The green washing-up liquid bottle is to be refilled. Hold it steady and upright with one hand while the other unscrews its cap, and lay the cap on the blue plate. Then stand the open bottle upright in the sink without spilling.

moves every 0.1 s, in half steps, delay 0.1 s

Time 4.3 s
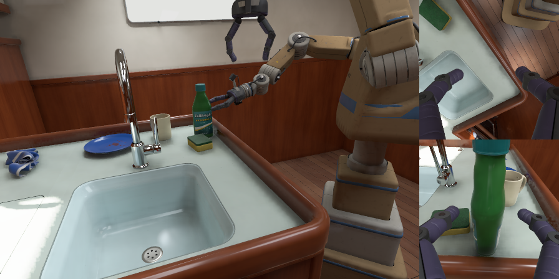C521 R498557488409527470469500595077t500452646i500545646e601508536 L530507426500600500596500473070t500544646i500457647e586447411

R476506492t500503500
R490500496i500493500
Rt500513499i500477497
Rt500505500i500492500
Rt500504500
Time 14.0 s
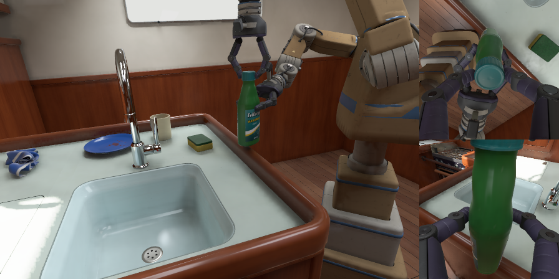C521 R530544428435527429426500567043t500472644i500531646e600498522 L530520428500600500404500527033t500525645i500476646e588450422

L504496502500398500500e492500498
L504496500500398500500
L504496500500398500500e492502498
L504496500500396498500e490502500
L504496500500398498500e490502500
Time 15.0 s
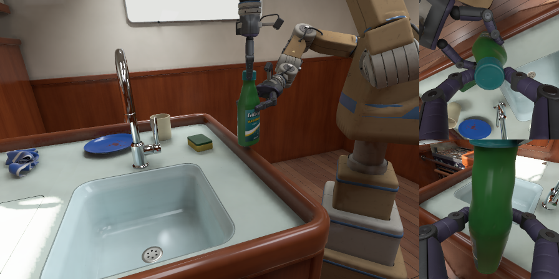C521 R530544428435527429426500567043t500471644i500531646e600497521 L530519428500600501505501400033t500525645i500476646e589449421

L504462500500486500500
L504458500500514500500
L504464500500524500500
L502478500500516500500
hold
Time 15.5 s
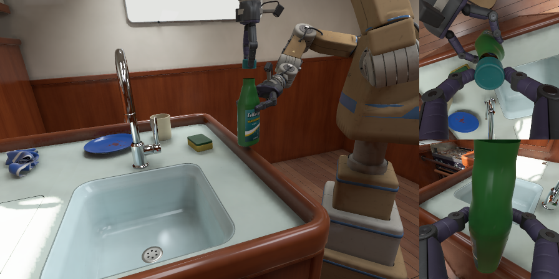C521 R530544428435527429426500567043t500471644i500531646e600498522 L530511428500600501501501400033t500525645i500476646e588447414

hold
hold
hold
R498496516t500536485i500445466 L494492500500514504500t500480493i500530487
R492496532500502500500t500534486i500447468 L480488498498532510500t500471487i500542477
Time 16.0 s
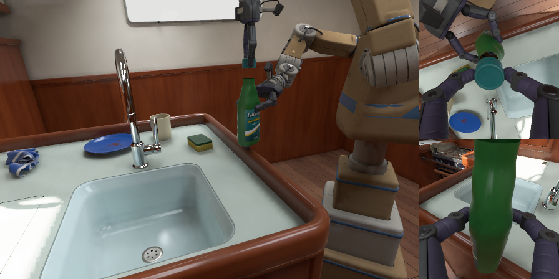C521 R530544429435527429426500567043t500471644i500531646e600497522 L529510428499600501497501400032t500525645i500476646e588447414

R486496548500504500500t500533487i500449470 L464484498496552516500t500470486i500543476
R484498556500504500500t500532488i500450472 L452480496496568522500t500469486i500543476
R482498562500504500500i500451473 L442476494496582526500
R484496562500504502500t500532488i500452474 L436476492496590528500
R482496562500504502500i500453475 L432480496496596530500e472510502
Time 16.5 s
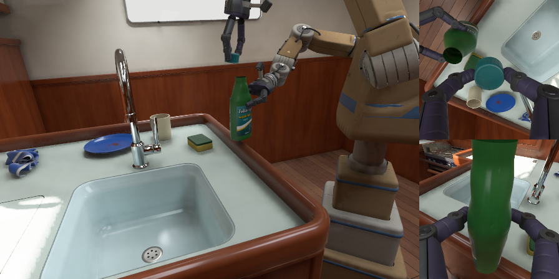C521 R525544444432527431429500570044t500470645i500530646e601497532 L514506426480598505437491423032t500525645i500476646e583450418

R482496560500504500500 L430488500494596532500e472508494
R482496560500504500500 L426498508486590534500
R482496562500506500500t500531489 L418510516476588540500
R482496564 L414524528470586544500
R482496564500504500500 L412536536468584546500
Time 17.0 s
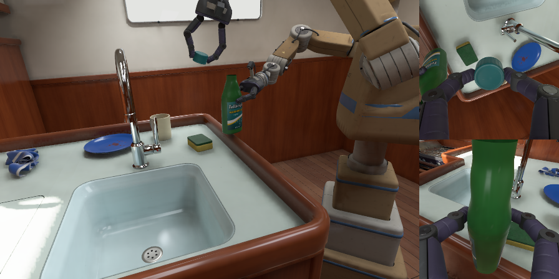C521 R519544460430527434432500573044t500470645i500530646e604498541 L491508429459590515409459500032t500525645i500476646e574456423

R482496562500506500500i500454476 L416542538468582544500
R482494560 L418548536468582544500
R482496560500504500500 L420554538468576544500
R482496560500506500500 L424558540466568544500e456558526
R484496558 L430562542462558542500e466554524
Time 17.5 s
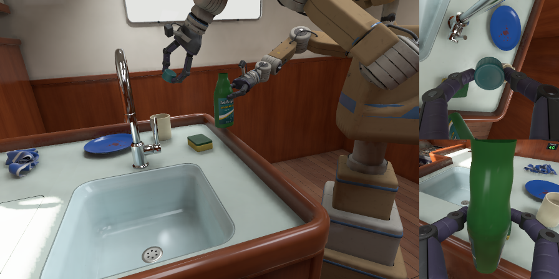C521 R513544477427527437435501576044t500470645i500530646e607499548 L468521440441577525455443569032t500525645i500476646e563470431

R484496556500504502500 L434564544460550542500e470554522
R490496542 L436568546460546542500e470566526
R494496528500502500500 L438572544460546542500
R498496512 L438574544460546542500
R502496502 L440572544462546542500
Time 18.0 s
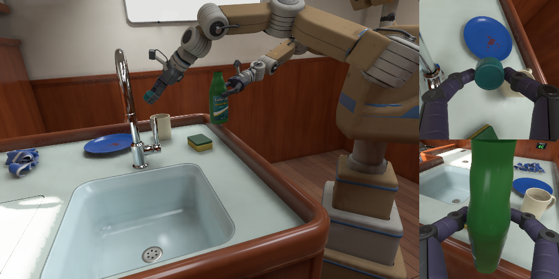C521 R509544487426527439437500577044t500470645i500530646e608500551 L449540452428563529511470595032t500525645i500477646e554488437

L446562538466542538500
L456554532470536532500
L470538522480524522500
L482524514488514516500
L494508506496506510500
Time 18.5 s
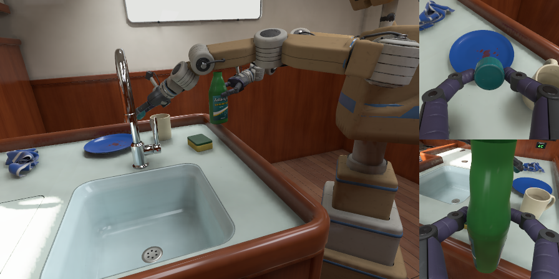C521 R509544486425527439437500577044t500470645i500530646e608500551 L437553460423553536542499591032t500525645i500476646e547505434

L502500500500502504500
hold
hold
hold
hold
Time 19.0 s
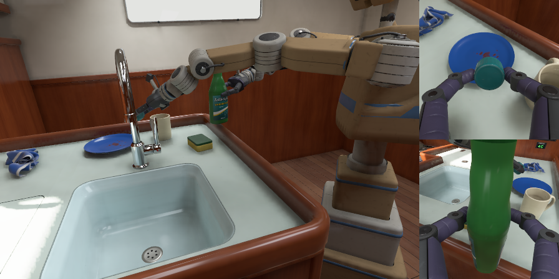C521 R509544487425527439437500577044t500470645i500530646e608500551 L437554460423552537543500590032t500525645i500476646e547506434

hold
L506496498
hold
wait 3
R504494500e498506498 Le494506492
Re500508498 L506494500e494508492
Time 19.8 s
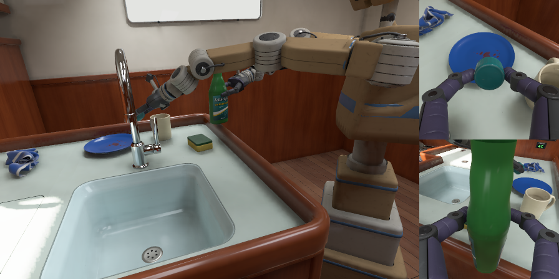C521 R509544486425527439437500577044t500470645i500530646e608500551 L437554460423552537543500590032t500525645i500476646e547505435

Le496508492
Re500512500 Le494514492
R502492502e502512500 Le494516492
Re502516500 Le494520492
Re502514500 L504494498e494520492
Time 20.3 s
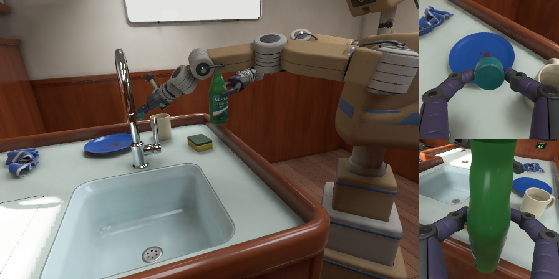C521 R509544487425527439437500577044t500470645i500530646e609502551 L437554460423552537543500590032t500525645i500477646e547508434

Re502516500 Le494522492
Re502518500 Le494522490
Re504520498 Le494522490
Re504520498 Le494524488
Re504522498 Le492526488
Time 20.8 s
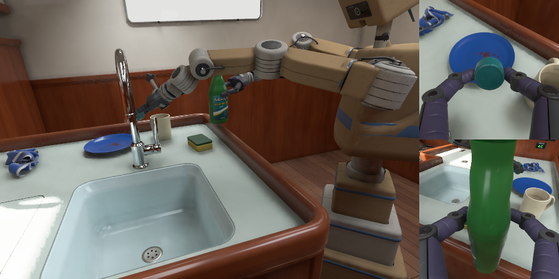C521 R509544487425527439437500577044t500470645i500530646e611506552 L437553460423552537543500590032t500525645i500477646e547512434

Re504524498 Le492528488
R504494500e504524498 Le492528486
Re504526498 Le492528486
Re504526498 Le490528484
Re502526498 Le490528484
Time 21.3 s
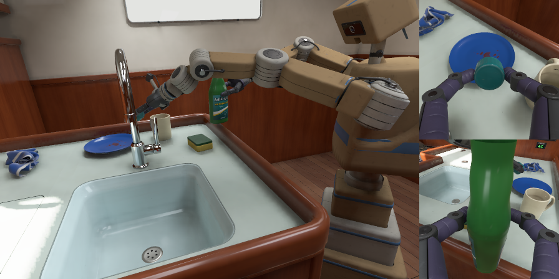C521 R509544487426527439437500577044t500470645i500530646e613511552 L437553460423552537543500590032t500525645i500476646e547518432

Re502526496 Le490526482
Re502526496 Le488528480
R504498500e502528496 L506498500e488530480
Re500526496 Le488528480
Re498522496 Le488524482
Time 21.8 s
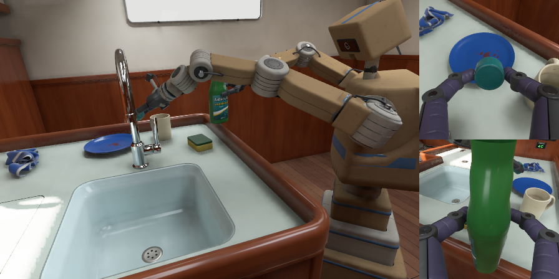C521 R509544487426527439437500577044t500470645i500530646e614517551 L437553460423552537543500590032t500525645i500477646e546524429

Re498520496 Le488522482
R504498500e498520498 L506500500e488520482
Re496518498 Le488520484
R502498500
Re494512498 Le490514488
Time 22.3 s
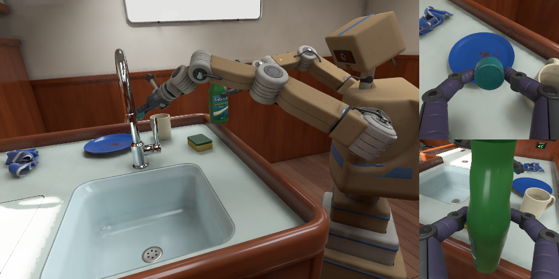C521 R509544487425527439437500577044t500470645i500530646e615520550 L437553460423552537543500590032t500525645i500476646e545528426

hold
hold
hold
hold
hold
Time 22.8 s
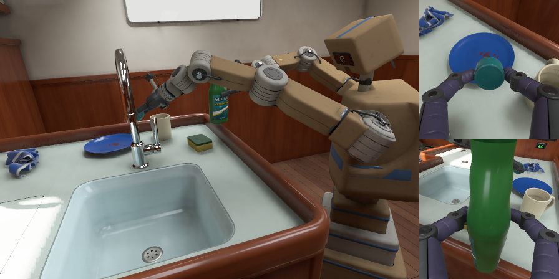C521 R509544486425527439437500577044t500470645i500530646e615520550 L437553460423552537543500590032t500525645i500477646e545528426

L496514500502496504500t500472488i500541478
L484530502504492510500t500478492i500533485
L470550504504486516500t500483495i500526490
L460560504506482520500t500486496i500522492
L456566502508482522500t500488497i500519494
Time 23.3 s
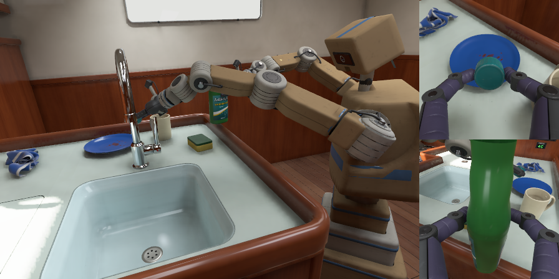C521 R509544487425527439437500577044t500470645i500530646e615521550 L431561461417545532536501593032t500525646i500476646e545537434

L456568502508482522500t500489497i500516495
L464556504506484518500t500490498i500514496
Rt500532488i500455477 L474540504504490512500t500491498i500513496
L480530504502496508500t500492498i500512497
L484528502500498504500
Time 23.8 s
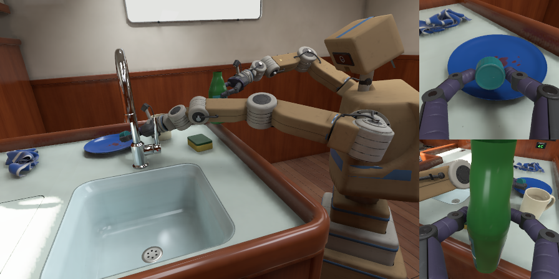C521 R509544487425527439437500577044t500470645i500530646e615520550 L420576462408531523525500597034t500527646i500476646e540552432

L494522500t500492498i500511497
L504514498
Lt500493498i500511497
L510500500
L508500498i500510497
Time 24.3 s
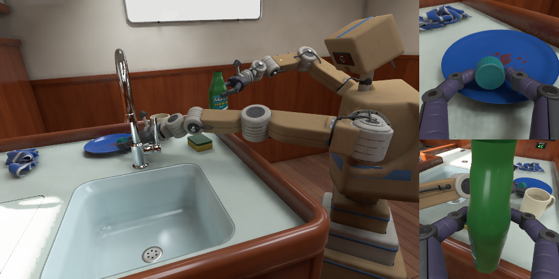C521 R509544487425527439437500577044t500470645i500530646e615520550 L417580462407530523524500597034t500527646i500476646e537557428

hold
hold
Lt500495499i500508498
Lt500498500i500503500
Lt500501500i500499500
Lt500503500i500497500
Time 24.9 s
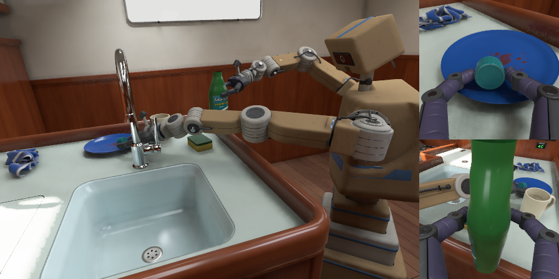C521 R509544487425527439437500577044t500470645i500530646e615521550 L417581462407530523524500597035t500527646i500475646e537557427

Lt500505500i500495500
Lt500507500i500493500
Lt500504500
hold
hold
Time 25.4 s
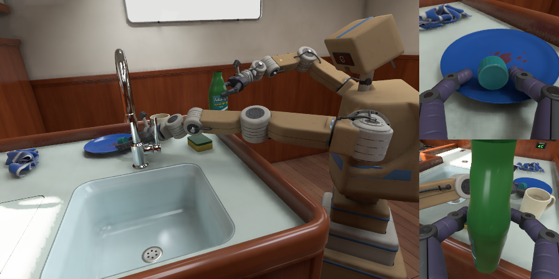C521 R509544486425527439437500577044t500470645i500530646e615520550 L417581462407530523524500597049t500534646i500468646e537557427

hold
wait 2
L510494498t500503500i500496500e498496496
L514482498t500505500i500494500
L520462496i500495500
L528446494
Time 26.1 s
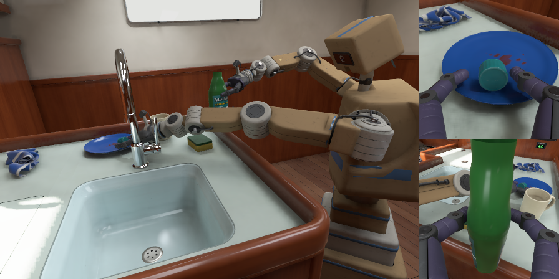C521 R509544486425527439437500577044t500470645i500530646e615520550 L418578462407530523524500597058t500537646i500463646e539552430

L534430492
L548424492498510498500
L564426490496520496500e542422516
L576424488496524496500e542420508
L580426490496526494500e538424492
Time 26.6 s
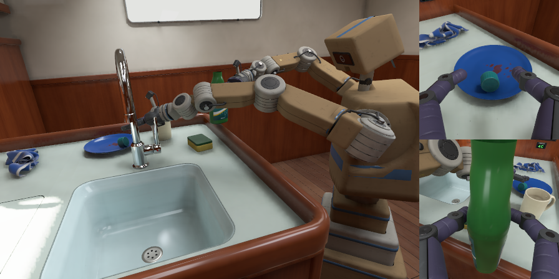C521 R509544487426527439437500577044t500470645i500530646e615520550 L432559460411532533535502594060t500538646i500462646e551532438

L580426490496528494500
L580424490496530494500
L578426490494528494500
L578426488494528494500
L580428490496528494500
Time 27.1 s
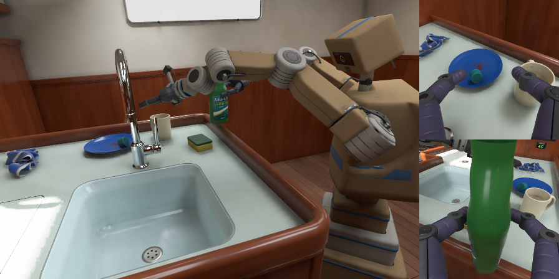C521 R509544487426527439437500577044t500470645i500530646e615521550 L453540458423536552557503582060t500538646i500462646e561515433

L578428490496528494500
L578430490494530494500e508454442
L582430492494530494500e512450432
L586438500494530494500e516456434
L590448510494532492500e518462438
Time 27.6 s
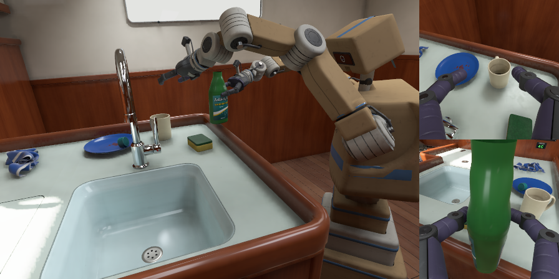C521 R509544486426527439437500577044t500470645i500530646e615521550 L475523457440542568576503565060t500538646i500462646e568502420

L594458522494534494500e520468442
L596470532494536494500e518476454
L594484542494534494500e514486474
L592494548494532494500e514488484
L584500548496530494500e512492486
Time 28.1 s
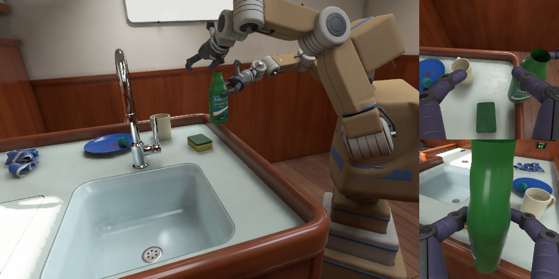C521 R509544486426527439437500577044t500470645i500530646e615521550 L500517467465548580592502539060t500538646i500462646e575495411

L572500542496526496500e506494488
L554500530498520496500e500498492
L538500520498514498500e496500496
L520500510
hold
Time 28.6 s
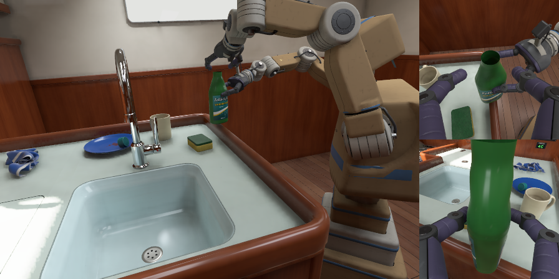C521 R509544487425527439437500577044t500470645i500530646e615521550 L512517474479551584597500524060t500538646i500462646e578494410

hold
hold
hold
hold
L502498500
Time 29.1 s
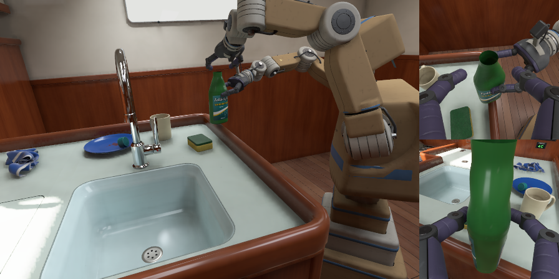C521 R509544487425527439437500577044t500470645i500530646e615521550 L512517474479551584597500524060t500538646i500462646e578494410

hold
hold
L500506514t500496500i500503500
L496514530t500495500i500505500
L494520538t500495500
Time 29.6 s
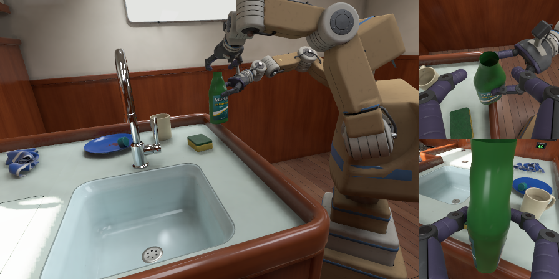C521 R509544486425527439437500577044t500470645i500530646e615521550 L511519477479551584597500524055t500536646i500464646e577494412

L494522540t500499500i500501500
L496520536t500495499i500507499
L498514528t500499500i500501500
L500506516t500493499i500509499
Lt500501500i500499501
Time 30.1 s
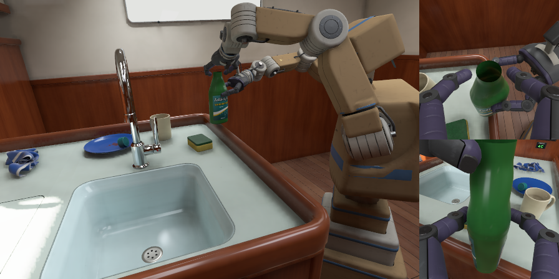C521 R509544487425527439437500577044t500470645i500530646e615521550 L509524485479551584597500524045t500531646i500469646e576497417

Lt500501500
L504498498t500496501i500504501
Lt500496500i500505500
Lt500495500
Lt500494500i500506500
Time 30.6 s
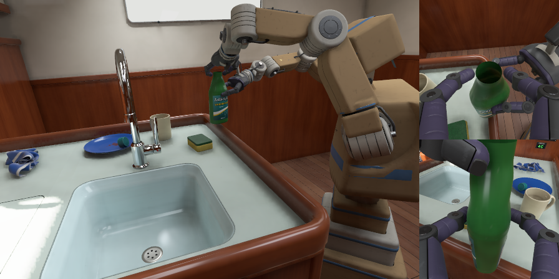C521 R509544487425527439437500577044t500470645i500530646e615521550 L509524485479551584597500524036t500527646i500474647e576497417

Li500505500
Lt500495500i500505500
Lt500497499i500505499
Lt500492497i500513496
Lt500486495i500521492
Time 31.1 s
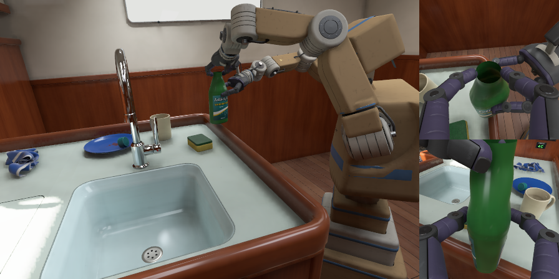C521 R509544487425527439437500577044t500470645i500530646e615521550 L509524485479551584597500524029t500523646i500477647e576497417

Lt500485494i500523490
Lt500484494i500524491
Li500523491
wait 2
Rt500517495i500475492
Rt500501500i500499500
Rt500498500i500502500
Rt500496500i500504500
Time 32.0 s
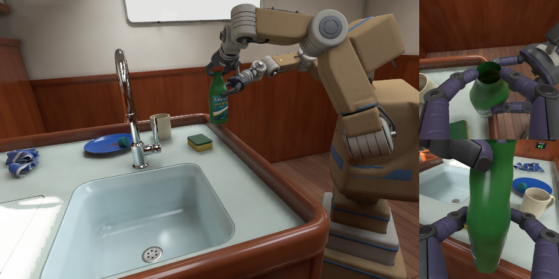C521 R509544487425527439437500577046t500468646i500532646e615520550 L509524485479551584597500524027t500522646i500478646e576497417

Rt500490500i500510500
Rt500487500i500512500
Rt500491500i500509500
Rt500497500i500504500
hold
